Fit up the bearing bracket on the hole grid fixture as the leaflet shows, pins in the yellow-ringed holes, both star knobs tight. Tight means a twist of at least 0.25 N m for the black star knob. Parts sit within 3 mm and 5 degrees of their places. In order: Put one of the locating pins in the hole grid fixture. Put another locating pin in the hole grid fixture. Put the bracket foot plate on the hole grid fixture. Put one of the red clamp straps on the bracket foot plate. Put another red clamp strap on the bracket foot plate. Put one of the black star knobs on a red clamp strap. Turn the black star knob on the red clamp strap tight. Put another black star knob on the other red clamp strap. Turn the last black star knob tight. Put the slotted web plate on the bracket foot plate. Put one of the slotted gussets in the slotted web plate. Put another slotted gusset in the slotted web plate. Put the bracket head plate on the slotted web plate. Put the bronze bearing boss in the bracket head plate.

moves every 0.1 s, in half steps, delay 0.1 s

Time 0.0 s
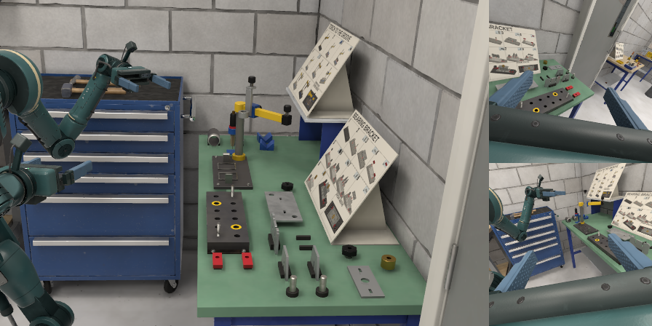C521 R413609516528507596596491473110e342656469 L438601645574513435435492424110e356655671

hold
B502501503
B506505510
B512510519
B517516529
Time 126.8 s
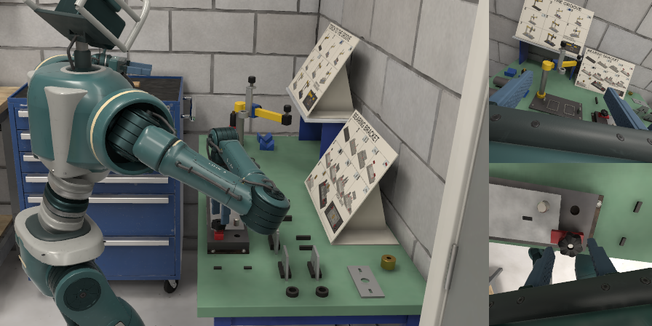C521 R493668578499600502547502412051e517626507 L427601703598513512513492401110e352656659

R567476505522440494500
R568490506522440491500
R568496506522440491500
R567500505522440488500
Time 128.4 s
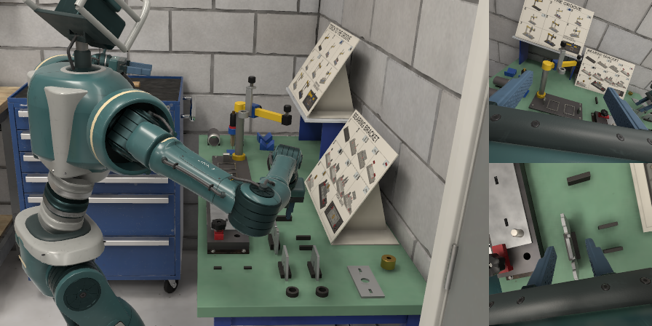C521 R529668581497590543600500507041e511617485 L427601703598513512513492401110e352656659

R494532503497498500500
R497534503
R499532501
R500530500
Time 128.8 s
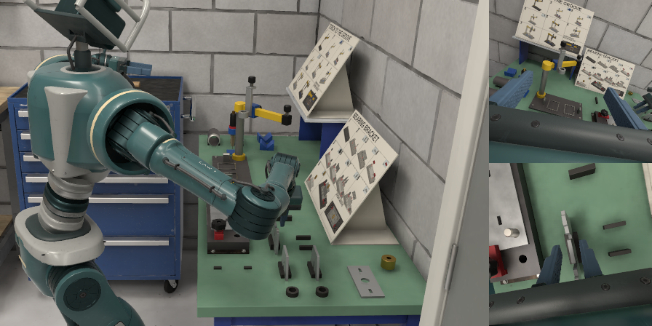C521 R528674582496591541600500508028e511619487 L427601703598513512513492401110e352656659

R500518500
hold
hold
R500500500500500500472
hold
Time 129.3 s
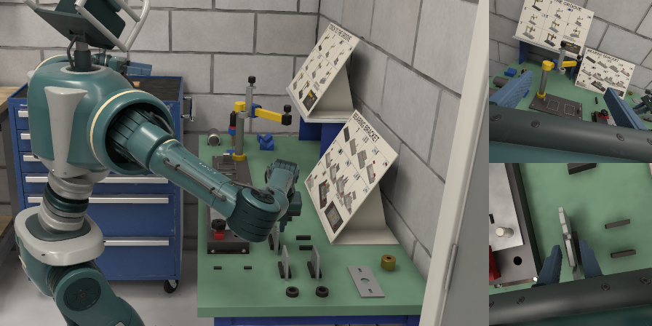C521 R528677582497591541600500508028e511621487 L427601703598513512513492401110e352656659

hold
hold
hold
hold
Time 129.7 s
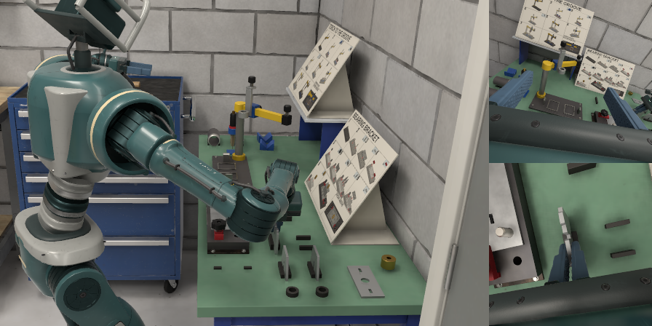C521 R528678582497591541600500508006e511621487 L427601703598513512513492401110e352656659

R500496500
R500480500
R499456501
R496428510
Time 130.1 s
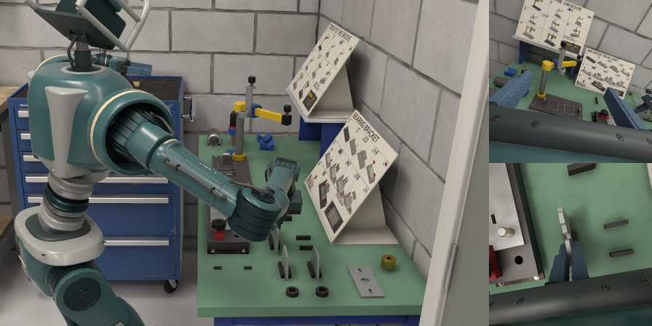C521 R528675582497591541600500508006e511620487 L427601703598513512513492401110e352656659

R491412524e517478516
R479424554
R466450580
R449476592
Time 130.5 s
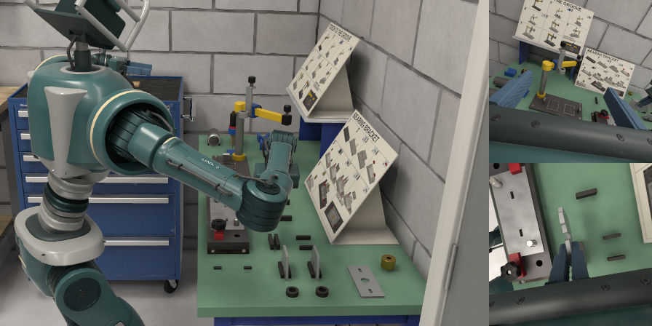C521 R524660590496591541600500508006e514617491 L427601702598513512513492401110e352656659

R433490588501500499500
R414498571
R404502550
R408512531
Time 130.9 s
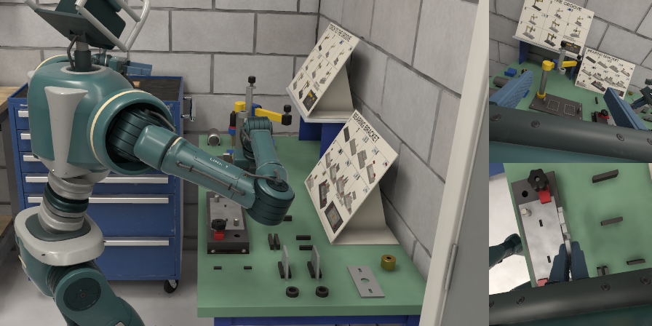C521 R509658606497591541600500508006e519623509 L427601703598513512513492401110e352656659

R424526519501498501500
R451536511
R476538505
R492524500
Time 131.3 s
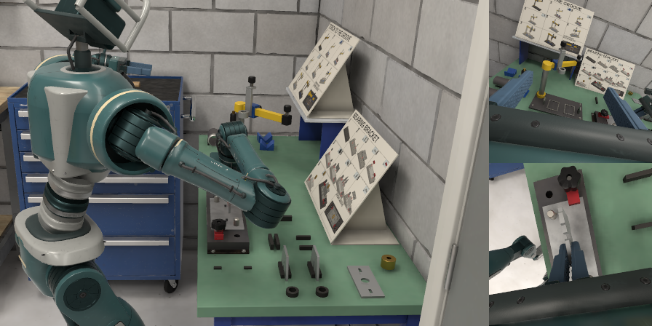C521 R495664610497591542600500508006e518629517 L427601703598513512513492401110e352656659

hold
R500498500
hold
hold
R500502500
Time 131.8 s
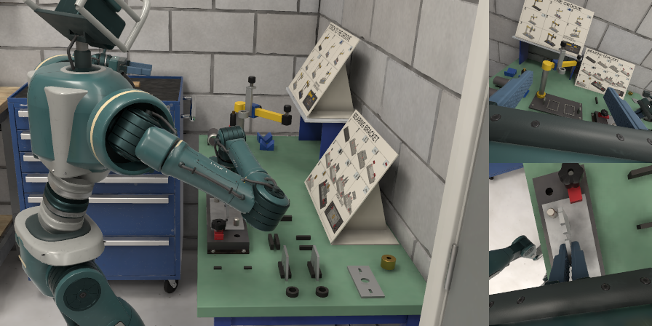C521 R495667610496591542600500508006e517630517 L427601703598513512513492401110e352656659

R500506500501500499500
R499510499
R499510499
R500510500
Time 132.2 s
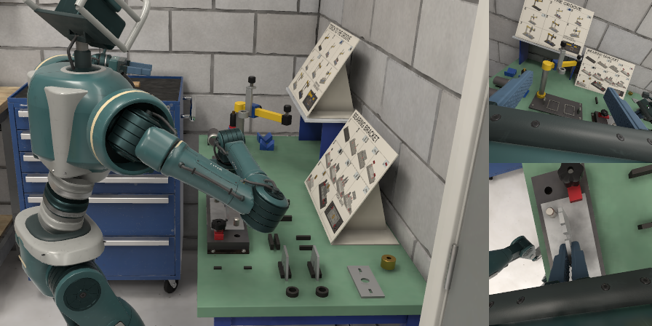C521 R495669610497591542600499508006e517631516 L427601703598513512513492401110e352656659

R500510500
R500510500
R501510501
hold
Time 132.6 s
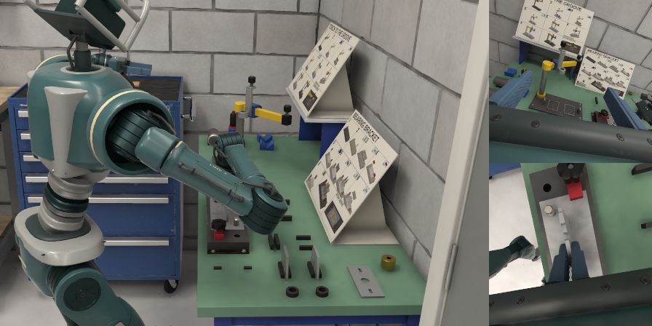C521 R494671610497591542600500508006e516632516 L427601703598513512513492401110e352656659

R500498500
hold
hold
hold
hold
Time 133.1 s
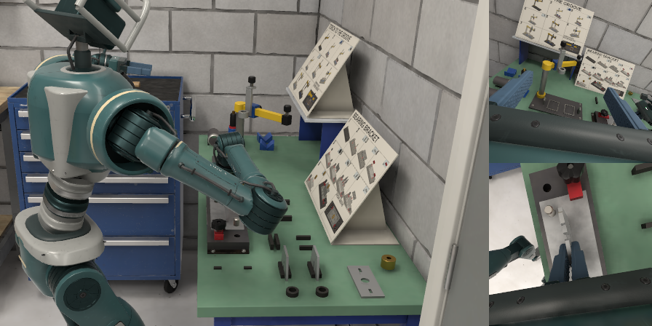C521 R494671611497591542600500508006e516632516 L427601703598513512513492401110e352656659

hold
R503500500500500500520
hold
R500500500
hold
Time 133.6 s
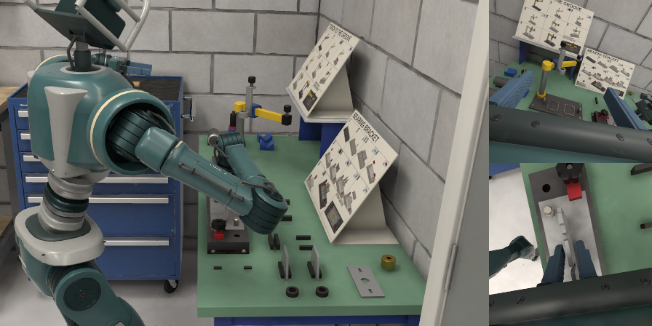C521 R495671611497591542600500508023e516632516 L427601703598513512513492401110e352656659

hold
hold
R500488500
R501464499
R512448478
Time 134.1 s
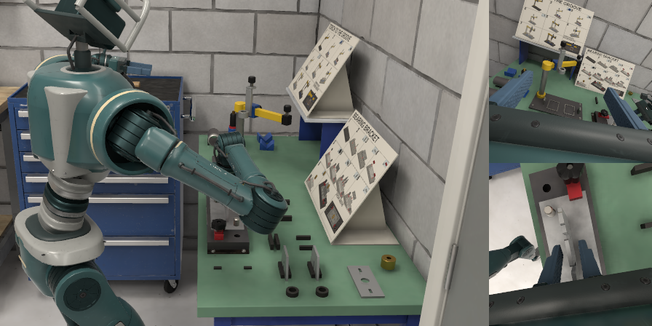C521 R495670611497591542600500508026e516632516 L427601703598513512513492401110e352656659

R532446445
R551460414499500501500
R561476398497500500500
R563490392
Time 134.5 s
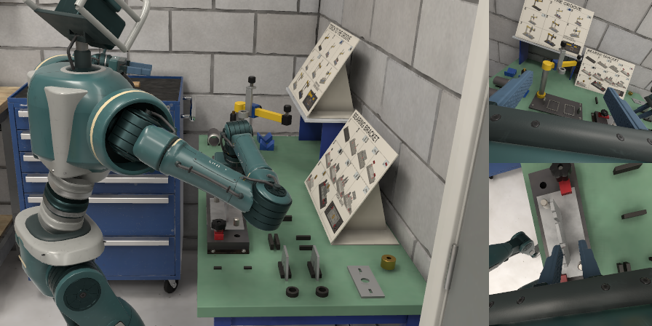C521 R499660603497591542600499508026e517624505 L427601703598513512513492401110e352656659

R563496389497498500500
R564500388496498502500
R566504389494500500500
R565508390
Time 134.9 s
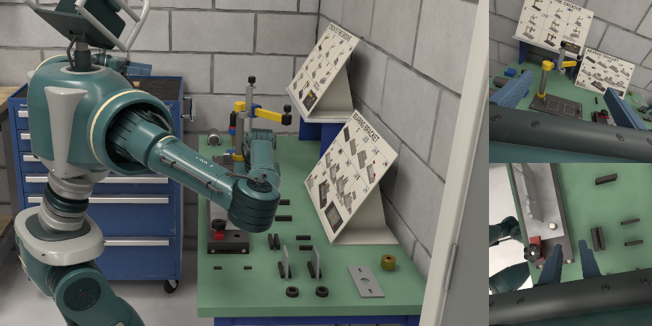C521 R515658577496592540600500509026e509611480 L427601702598513512513492401110e352656659

R565512390497500500500
R559520396497500500500
R552534409497500500500
R539544432497498500500
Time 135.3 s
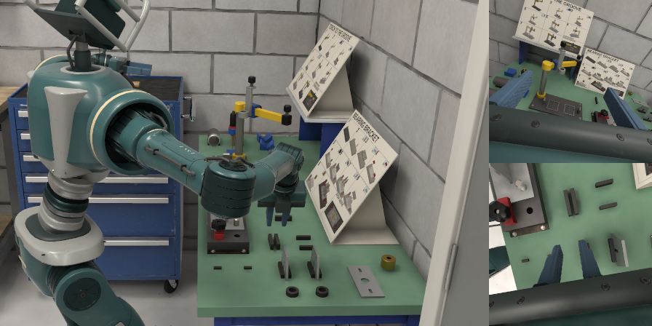C521 R528661554497592538600500508026e498598466 L427601702598513512513492401110e352656659

R524550460
R511540483
hold
hold
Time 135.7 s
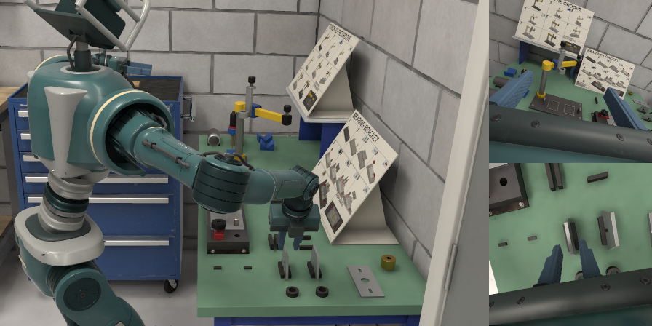C521 R534670544496593537600500509026e496596465 L427601702598513512513492401110e352656659

hold
R500500500
R499502499
R497510497499502499500
R497520497
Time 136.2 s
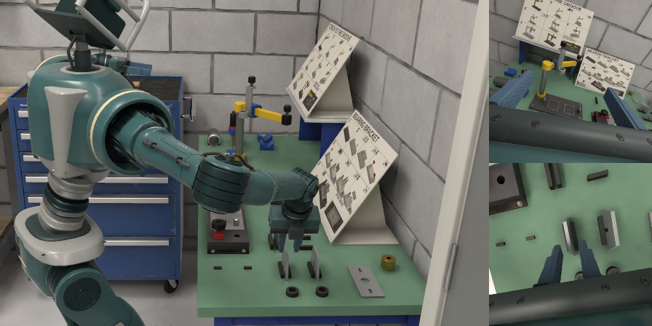C521 R534670544496593537600500509026e496596465 L427601703598513512513492401110e352656659

R497526497497502500500
R499528499
R500526500500502500500
R500522500
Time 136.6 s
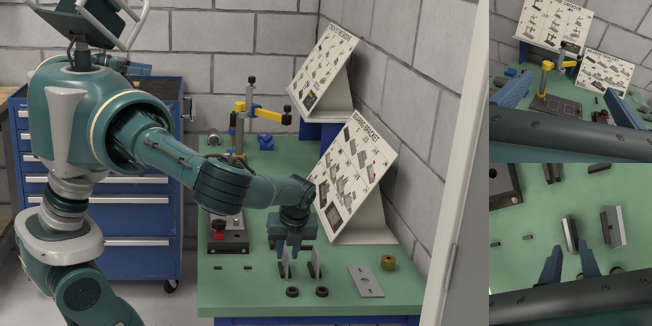C521 R534675543497593535600500508026e497597465 L427601703598513512513492401110e352656659

R500514500
hold
R500500500
hold
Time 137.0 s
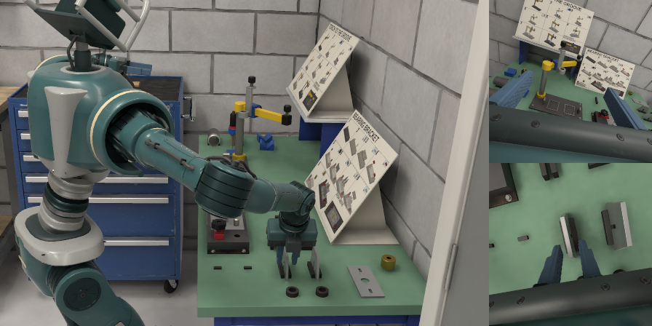C521 R534679543497593536600500507026e497598466 L427601703598513512513492401110e352656659

R500500500500500500474
hold
hold
hold
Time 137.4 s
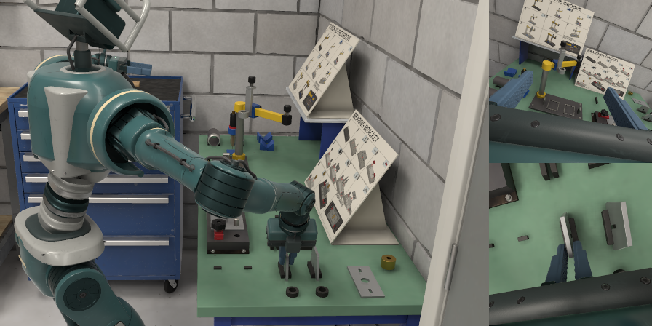C521 R534679543497593536600500507011e497598466 L427601703598513512513492401110e352656659

hold
hold
R500496500
R500478500
R499454501500502500500
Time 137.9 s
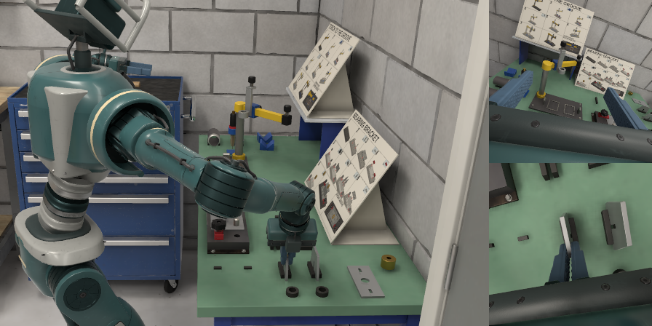C521 R534678543497593536600500507005e497598466 L427601703598513512513492401110e352656659

R496426507497514500500
R491408519494528503500
R479406540492540503500
R465418561492546503500
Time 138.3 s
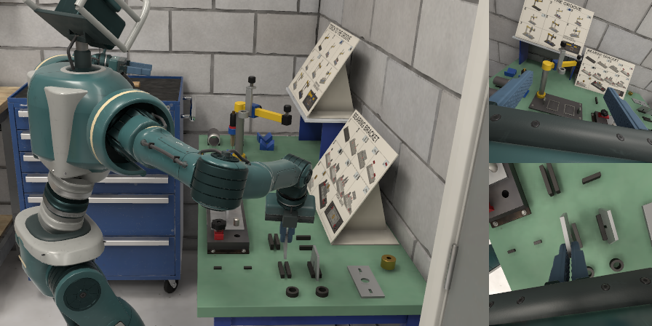C521 R533664545500594534600501497005e495594464 L427601702598513512513492401110e352656659

R454440578492552503500
R448462588493556502500e566566567
R444480595494560500500e576572591
R442488597496562499500
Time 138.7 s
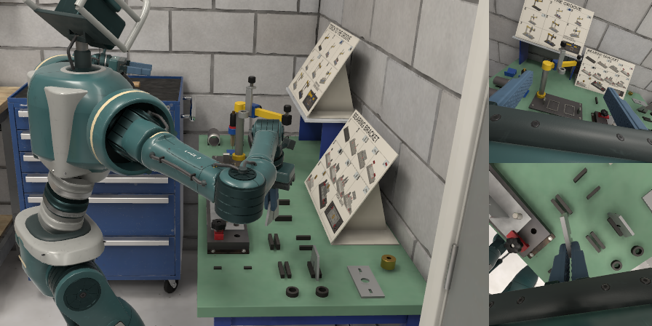C521 R523651560510596525592501461005e504604472 L427601702598513512513492401110e352656659

R441496598499562499500
R441498598500562497500
R439498597501562496500e547520663
R439498597503558494500e536476663
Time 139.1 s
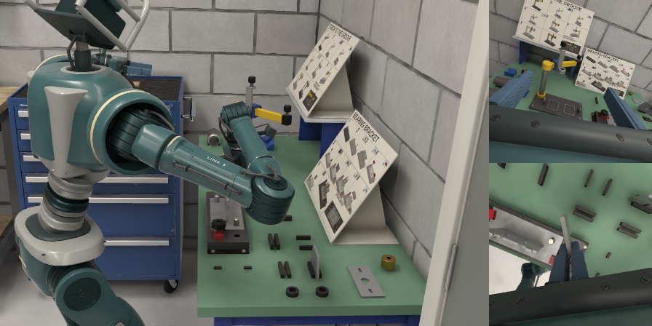C521 R511650580521596516565499424005e519619502 L427601702598513512513492401110e352656659

R439500597504554493500e525450655
R441502595507552493500e506442651
R446504587507546493500e491434638
R451506575505536494500e481436617
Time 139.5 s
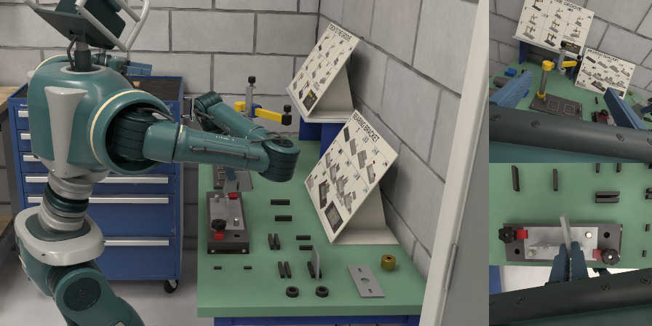C521 R497650603532594507525498403005e524611536 L427601703598513512513492401110e352656659

R464510556504526496500e480454583
R474514539503516497500e483472553
R488510519501508499500e490486529 Le500500500
Re497492509
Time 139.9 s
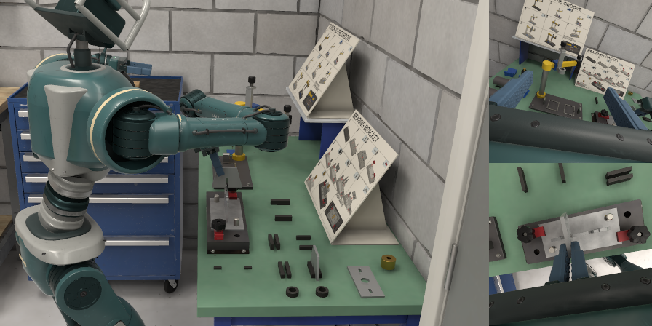C521 R490653614536593503509500400005e520600555 L427600703598513512513492401110e352655659

hold
R500496500
hold
R500504500
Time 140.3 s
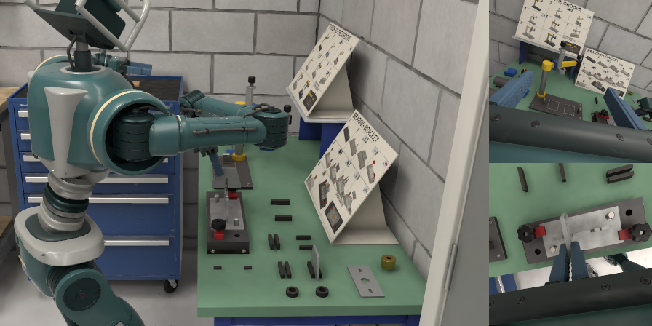C521 R490653614536593503508500400005e519599556 L427601702598513512513492401110e352656660

R501508501503502500500e500490500
R501510501e500490500
R500508500e500492500
R500510500e501496499
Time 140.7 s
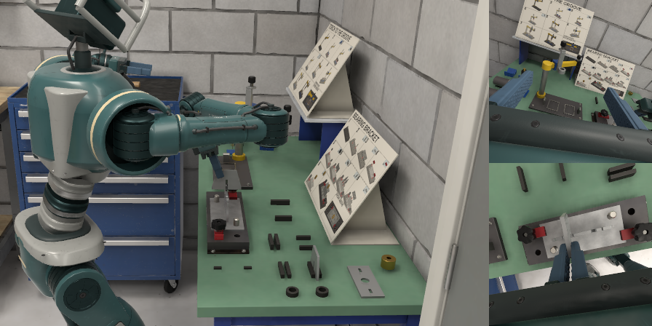C521 R490655615536593504507501400005e519598556 L427601703598513512513492401110e352656660

R500510500e501498499
R500510500e500502500
R499510499e499502501 Le500502503
R500512500
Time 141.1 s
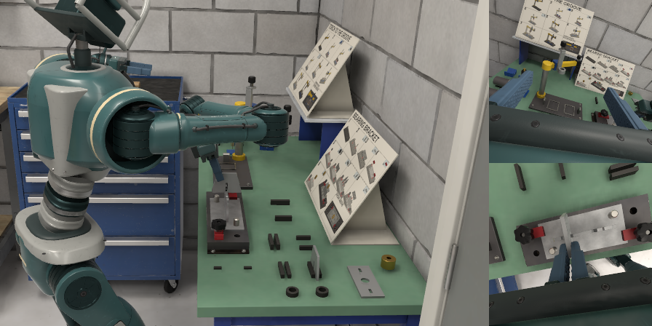C521 R490657614536593504507501400005e519598556 L427601703598513512513492401110e352655659

R500512500
R500508500
R500510500
R500510500
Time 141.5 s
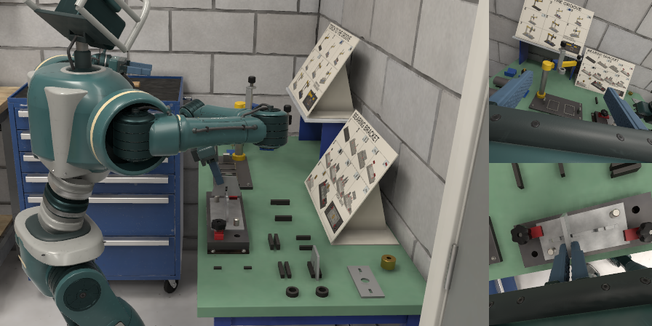C521 R490660614536593504507501400005e519599557 L427601702598513512513492401110e352656660

R500512500
R500510500
R500510500
R499510501
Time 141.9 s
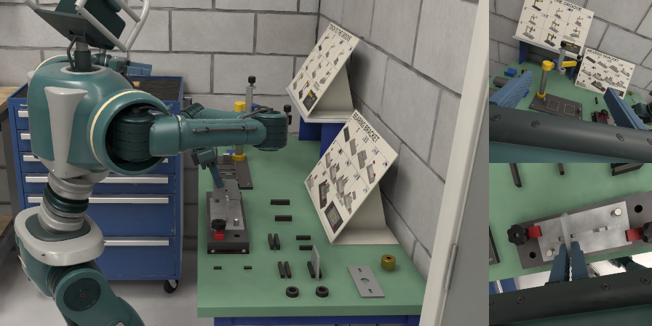C521 R490662614536593504507501400005e519601557 L427601703598513512513492401110e352656659

R499510501
R500510500
R500514500
R500512500
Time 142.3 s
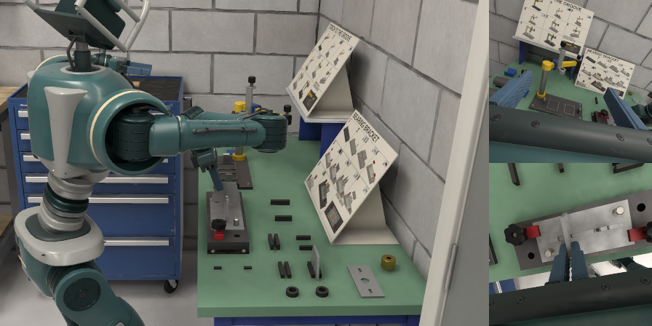C521 R490665615536593504507501400005e519602557 L427601702598513512513492401110e352656659

R500510500
R500510500
R500510500
R499510499
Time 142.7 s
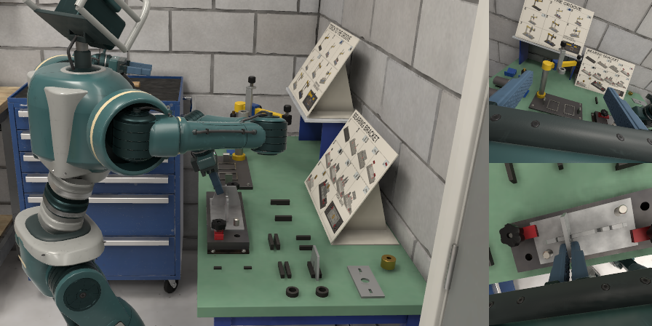C521 R490667615536593504507501400005e519604557 L427601703598513512513492401110e352656659

R499510499
R500510500
R500510500
R500510500
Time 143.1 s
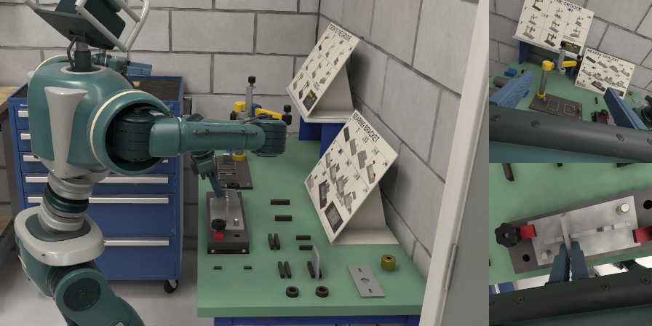C521 R490670614536593504507501400005e519605557 L427601703598513512513492401110e352656659

hold
hold
R500500500
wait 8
R500500500500500500521
hold
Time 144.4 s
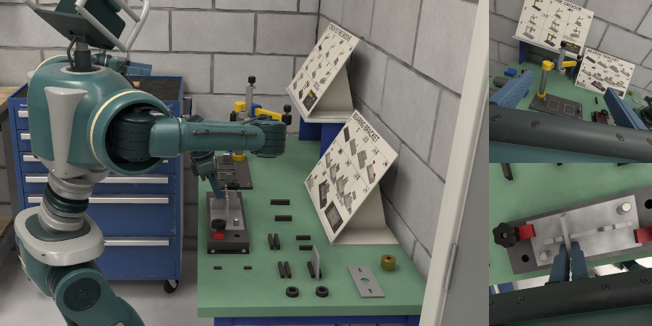C521 R490670614536593504507501400005e518605557 L427601703598513512513492401110e352656659

hold
hold
hold
hold
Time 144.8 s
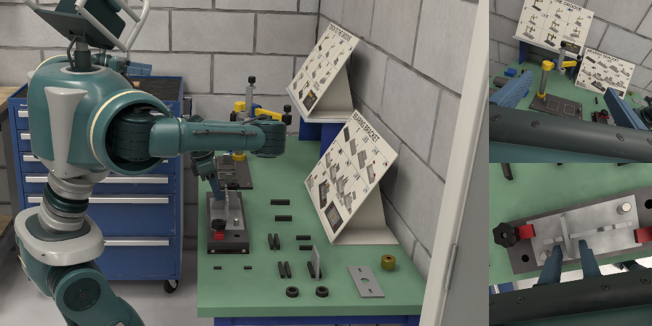C521 R490670614536593504507501400026e518605557 L427601703598513512513492401110e352656659

R500492500
R500474500
R510456490499494501500
R533448465497480506500
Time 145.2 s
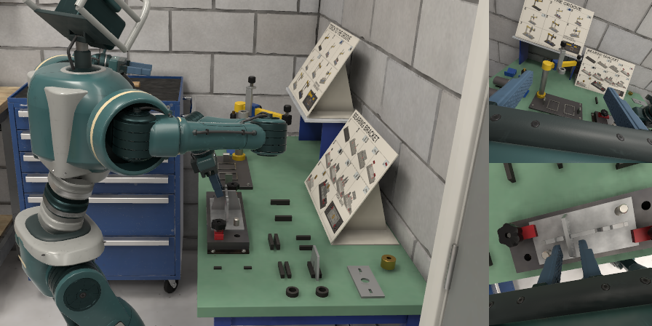C521 R490667614536593504508501400026e519604557 L427601703598513512513492401110e352656659

R556454440496466507500
R570472423497456509500
R575486417497450509500
R578494414499446507500
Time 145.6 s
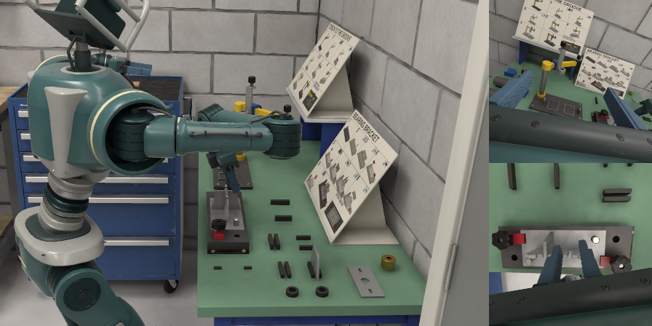C521 R500659603530595509529500404026e525598536 L427601703598513512513492401110e352656659

R578498411500444506500e481488336
R578500411502442504500
R578500411503438503500
R578502411504438501500
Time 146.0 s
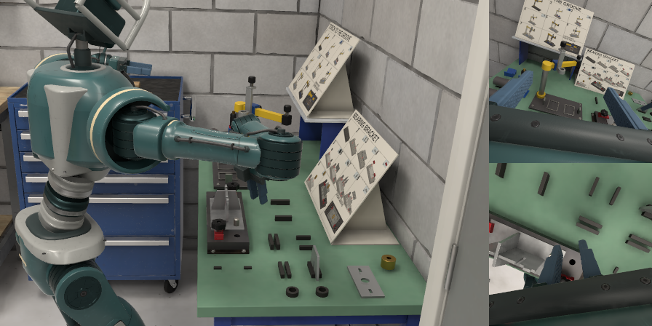C521 R517658585520596520565502424026e522595502 L427601702598513512513492401110e353655659

R579500413506438500500
R578502411508438497500
R577506413510440495500
R577512413510444495500
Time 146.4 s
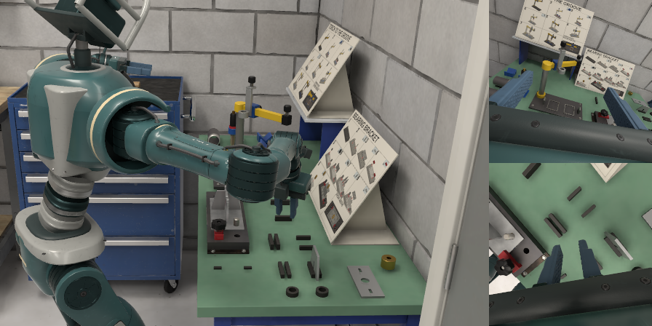C521 R536658564507594532594505465026e509596478 L427601703598513512513492401110e353656659

R574520418510450493500
R561534429510458493500
R546544445508466494500
R527548468507474496500
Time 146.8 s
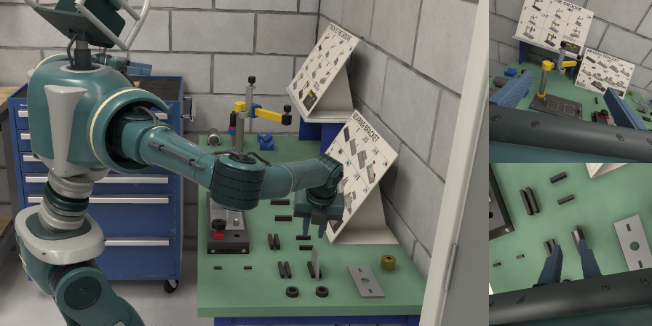C521 R550664548499592540600502498026e503597471 L427601702598513512513492401110e353656659

R512542487504484496500
R503522497
R501506499499498499500
hold
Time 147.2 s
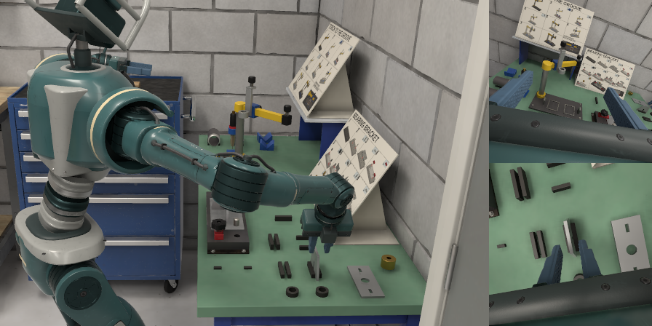C521 R553671545496590542600500508026e504598472 L427601703598513512513492401110e353656659

hold
R499514501
R496528502503502500500
R497536500
